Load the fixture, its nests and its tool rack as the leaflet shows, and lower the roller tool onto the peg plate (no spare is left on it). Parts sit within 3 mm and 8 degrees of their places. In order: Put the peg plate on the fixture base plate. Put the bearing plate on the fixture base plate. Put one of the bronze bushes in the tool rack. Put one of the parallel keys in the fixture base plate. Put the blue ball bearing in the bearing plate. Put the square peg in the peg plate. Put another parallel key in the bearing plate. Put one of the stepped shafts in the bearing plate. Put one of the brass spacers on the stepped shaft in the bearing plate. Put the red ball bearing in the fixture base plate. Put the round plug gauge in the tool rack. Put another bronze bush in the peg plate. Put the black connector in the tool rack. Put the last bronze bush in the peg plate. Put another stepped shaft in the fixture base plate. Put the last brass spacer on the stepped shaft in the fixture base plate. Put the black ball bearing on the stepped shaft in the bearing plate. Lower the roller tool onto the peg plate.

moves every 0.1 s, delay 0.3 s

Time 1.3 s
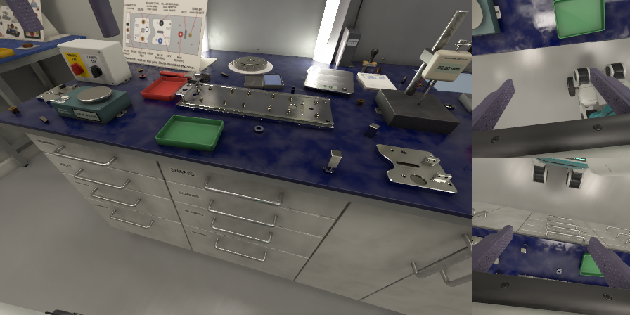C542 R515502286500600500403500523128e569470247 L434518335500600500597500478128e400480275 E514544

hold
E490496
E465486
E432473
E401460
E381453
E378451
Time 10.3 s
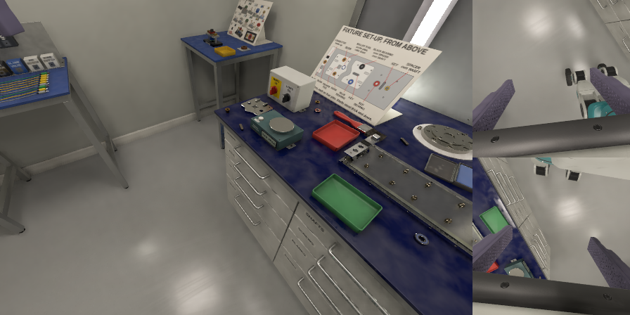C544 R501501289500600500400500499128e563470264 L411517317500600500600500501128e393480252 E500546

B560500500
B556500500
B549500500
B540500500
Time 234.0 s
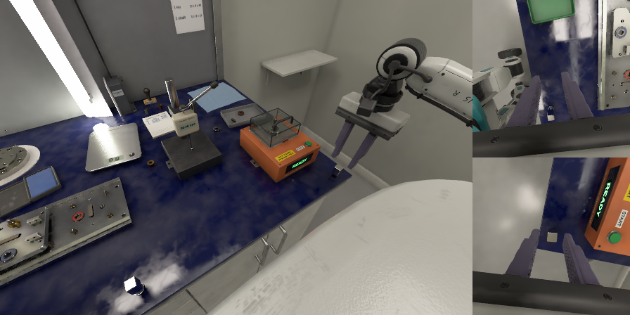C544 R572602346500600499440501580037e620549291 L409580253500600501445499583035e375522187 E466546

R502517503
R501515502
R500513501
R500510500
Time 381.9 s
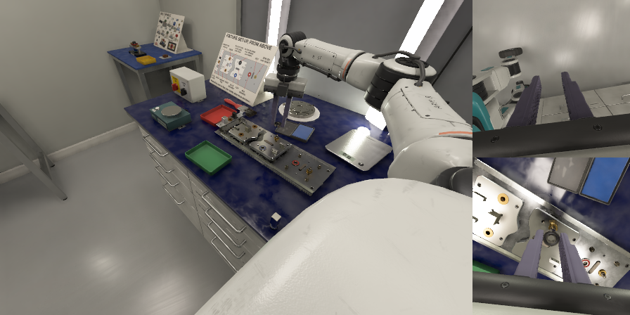C542 R535605407499600501592501460027e571539341 L406581239500600501433499574035e383524169 E457543

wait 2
R500502501
R500504501
R500506500
R501508500
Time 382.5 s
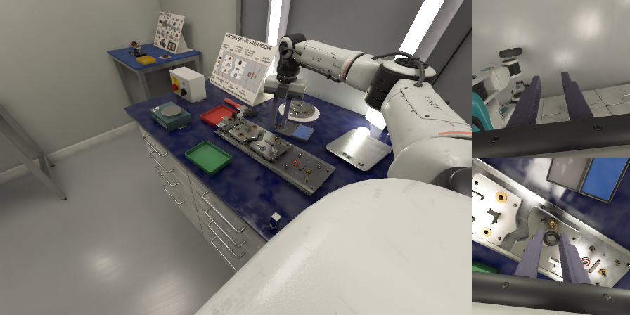C542 R535605407499600500592501460027e571539341 L406581239500600501433499574035e383524169 E457543

R502511501
R502513501
R500511500
R500508499
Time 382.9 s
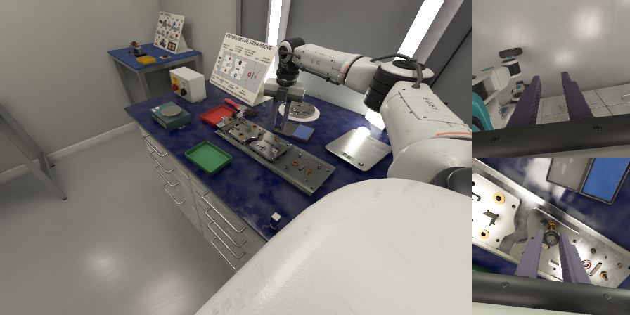C542 R535608407499600500592501460027e571540341 L406581239500600501433499574035e383524169 E457543

R500506499
R501506500
hold
hold
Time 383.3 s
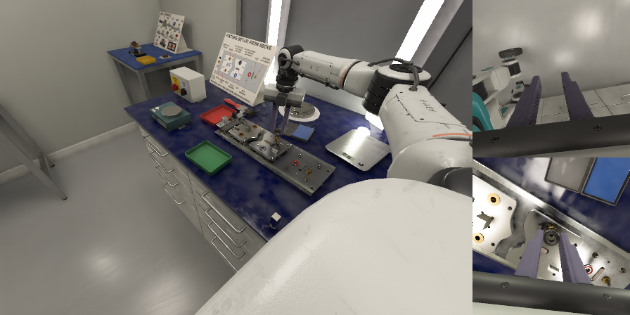C542 R536613407499600500592501460027e571541341 L406581239500600501433499574035e383524169 E457543

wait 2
R499501500
R499502500
R499502500
R500502499
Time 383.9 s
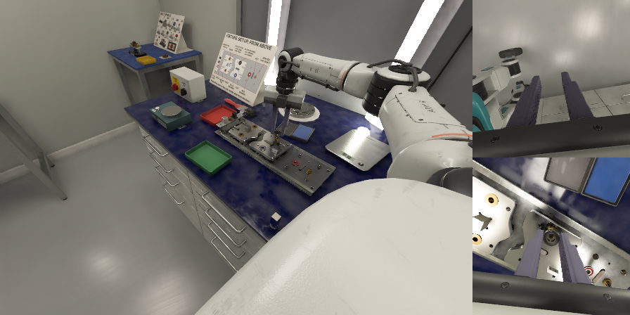C542 R536614407499600500592501460027e571542341 L406581239500600501433499574035e383524169 E457543

R500502499
R500503500
R500503501
R500503501
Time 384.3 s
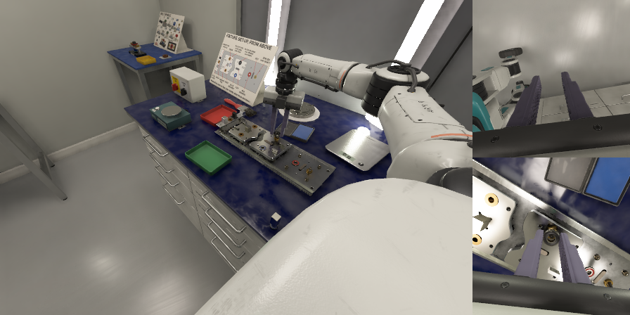C542 R535615407499600500592501460027e571542341 L406581239500600501433499574035e383524169 E457543

R501503501
hold
R500501500
hold
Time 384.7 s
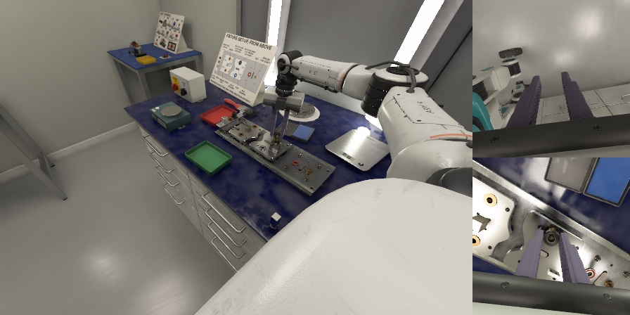C542 R536616407499600500592501460027e571542341 L406581239500600501433499574035e383524169 E457543

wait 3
R500500499
hold
hold
R501501500
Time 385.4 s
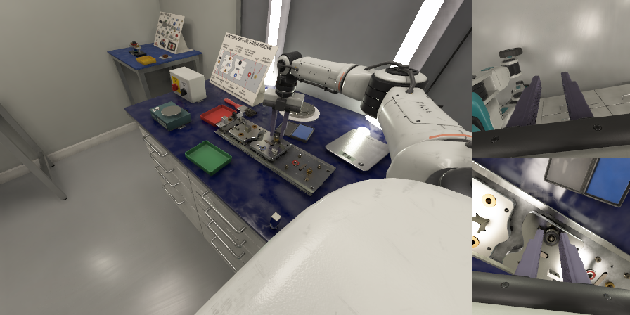C542 R536617407499600500592501460027e571543341 L406581239500600501433499574035e383524169 E457543

hold
hold
hold
hold
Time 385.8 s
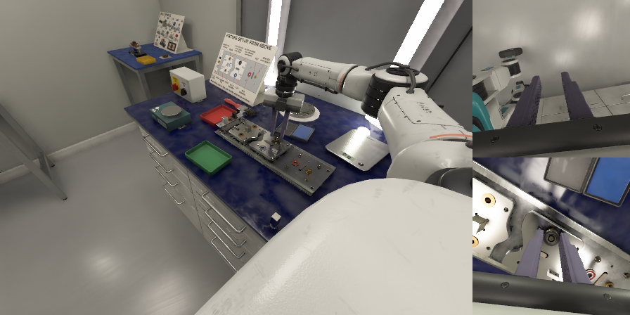C542 R536617407499600500592501460027e571543341 L406581239500600501433499574035e383524169 E457543

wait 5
R500501500
hold
R500501499
hold
R500502500
R500502499
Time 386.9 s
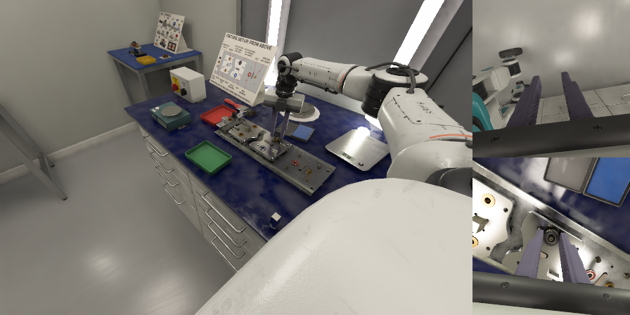C542 R536617407499600500592501460027e571543341 L406581239500600501433499574035e383524169 E457543

hold
hold
hold
hold
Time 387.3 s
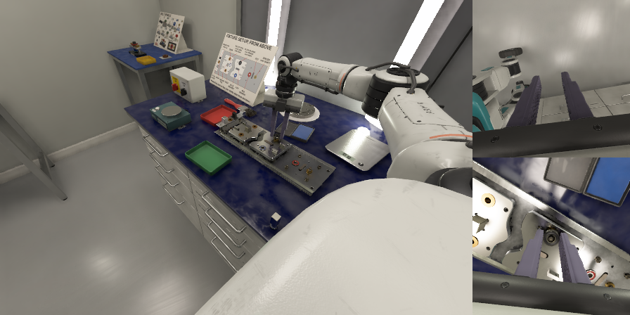C542 R536617407499600501592501460027e571543341 L406581239500600501433499574035e383524169 E457543

R501502500
hold
R501501500
hold
R501500500
hold
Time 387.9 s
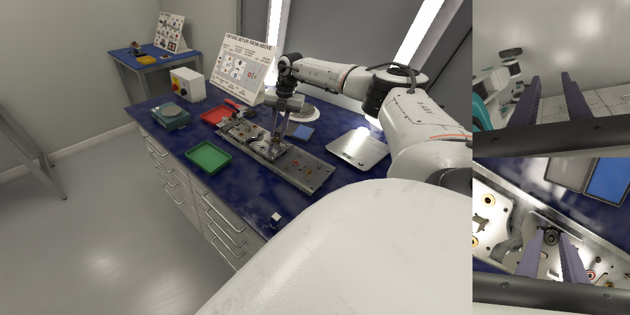C542 R536617407499600500592501460027e571543341 L406581239500600501433499574035e383524169 E457543

R500499501
hold
R499499500
R499499500
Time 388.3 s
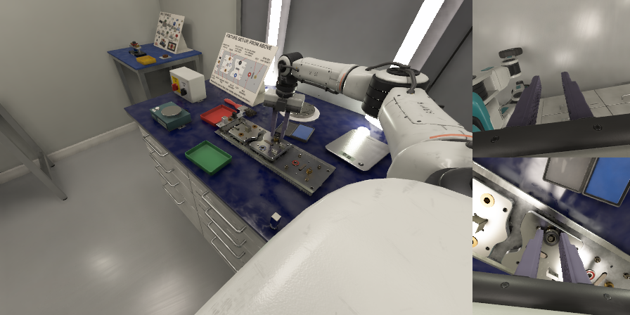C542 R536617407499600500592501460027e571543341 L406581239500600501433499574035e383524169 E457543

hold
hold
hold
hold
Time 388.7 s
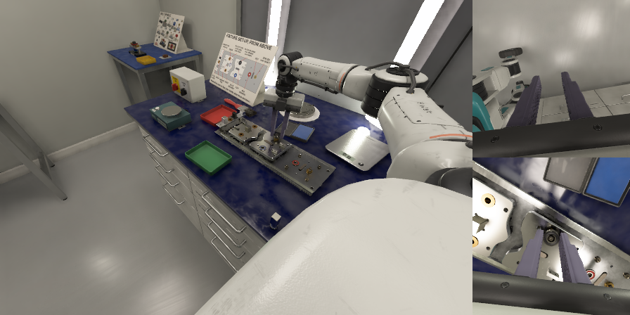C542 R536617407499600500592501460027e571543341 L406581239500600501433499574035e383524169 E457543

hold
R500501499
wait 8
R499500500
hold
hold
hold
hold
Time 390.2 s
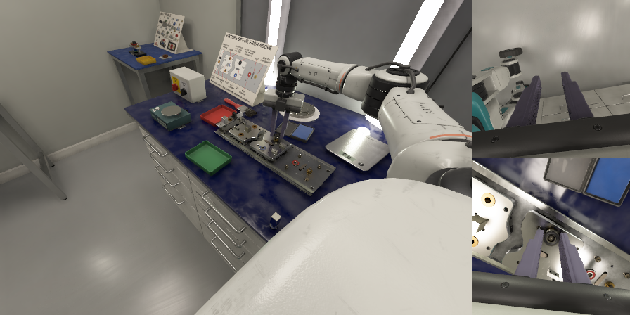C542 R536617407499600500592501460027e571543341 L406581239500600501433499574035e383524169 E457543

hold
hold
hold
hold
R501501501
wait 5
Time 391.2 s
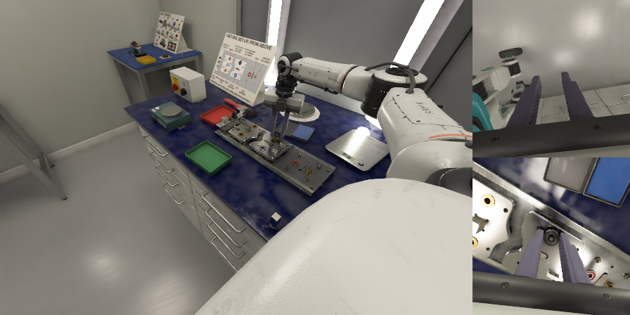C542 R536617407499600500592501460027e571543341 L406581239500600501433499574035e383524169 E457543

hold
hold
R499501500
hold
R500501500
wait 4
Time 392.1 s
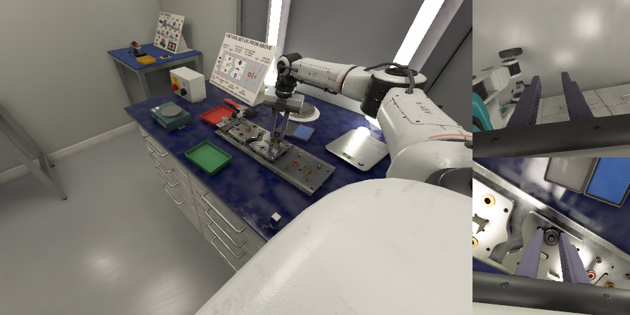C542 R536618407499600500592501460027e571543341 L406581239500600501433499574035e383524169 E457543

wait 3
R500501500
hold
R500501500
R500502500
hold
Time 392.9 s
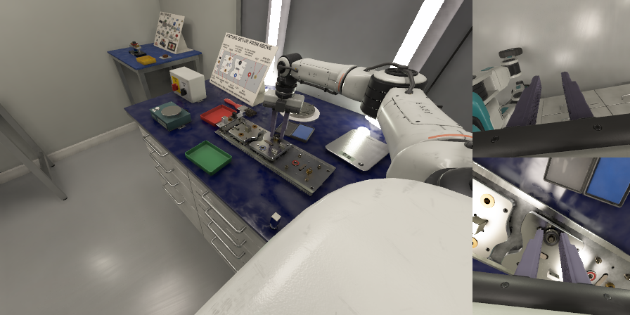C542 R536618407499600500592501460027e571543341 L406581239500600501433499574035e383524169 E457543

R500502499
hold
R500503499
hold
R499504500
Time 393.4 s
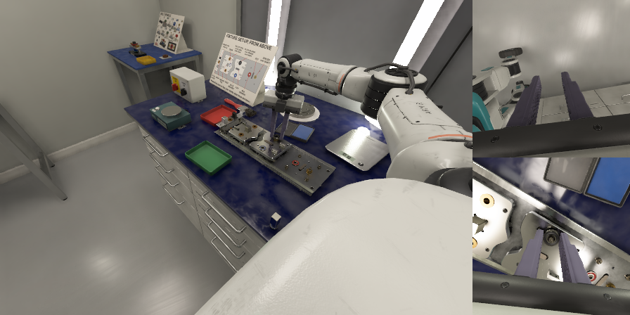C542 R536618407499600500592501460027e571543341 L406581239500600501433499574035e383524169 E457543

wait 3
R499504500500499500515
R499504499500499500510
hold
hold
